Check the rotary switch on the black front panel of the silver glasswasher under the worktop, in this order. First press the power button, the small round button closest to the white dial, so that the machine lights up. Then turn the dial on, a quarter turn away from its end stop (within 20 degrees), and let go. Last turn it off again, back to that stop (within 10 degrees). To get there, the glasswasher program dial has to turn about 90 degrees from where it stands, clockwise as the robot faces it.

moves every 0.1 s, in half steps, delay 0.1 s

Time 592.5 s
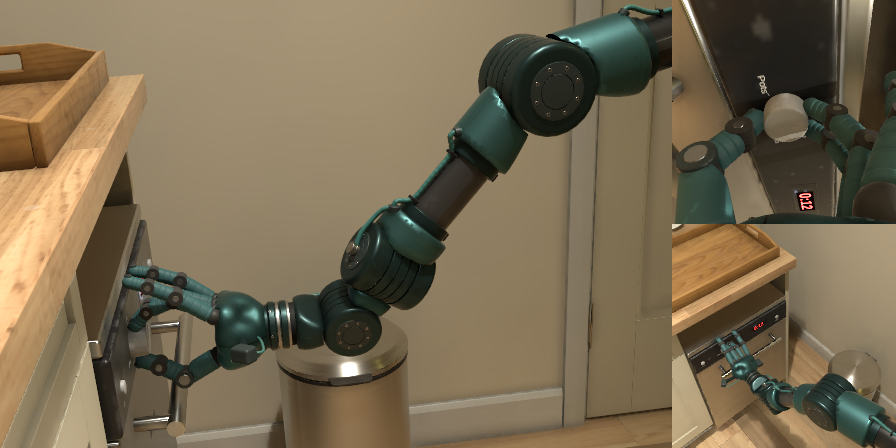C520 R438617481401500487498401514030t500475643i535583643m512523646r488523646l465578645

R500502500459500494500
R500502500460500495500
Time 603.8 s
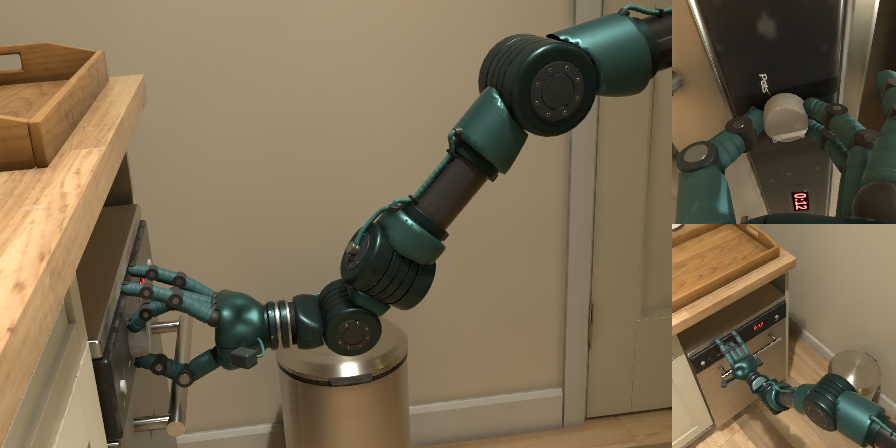C520 R438617481401500487499400509030t500475644i535578645m512523646r488523646l465579645

R500502500511500500500
R500502500509500500500
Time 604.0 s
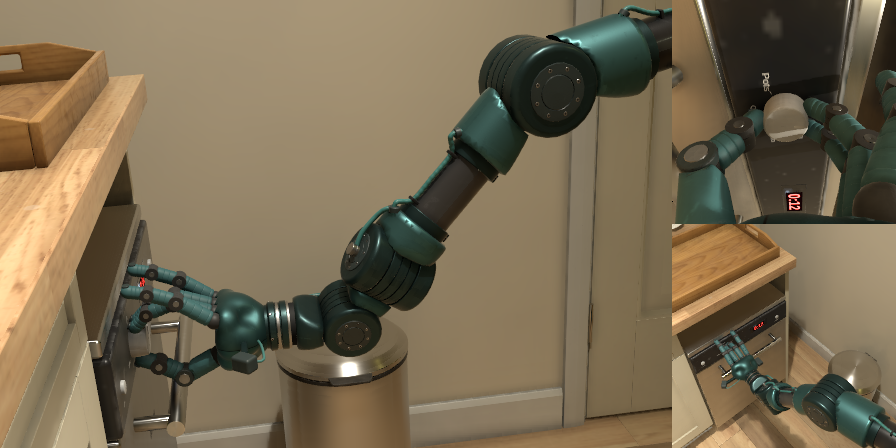C520 R438617481401500487500400502030t500475644i535578645m512523646r488523646l465579645

hold
hold
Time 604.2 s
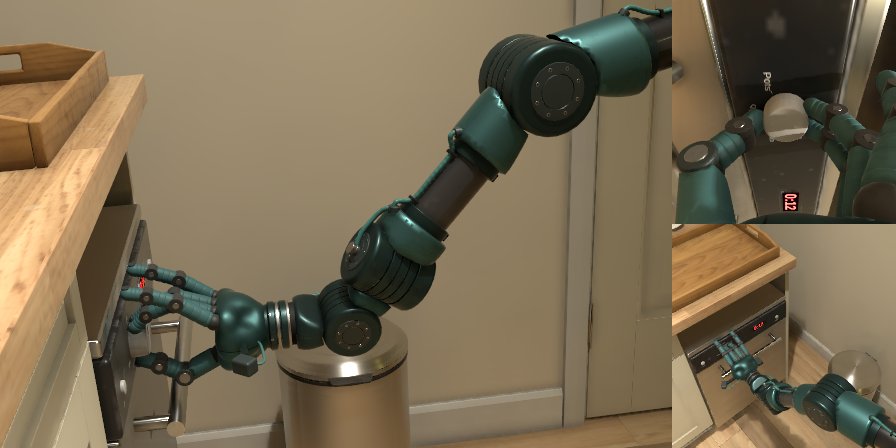C520 R438617481401500487500400499030t500475644i535578645m512524646r488523646l465579645

Rt500513496m500488496r500490497l500499500
Rt500505499m500495499r500496499
Rt500499500m500500501r500500501l500501500
Rm500501500r500501500l500501500
Rt500499500
Rt500499500m500500499r500500499
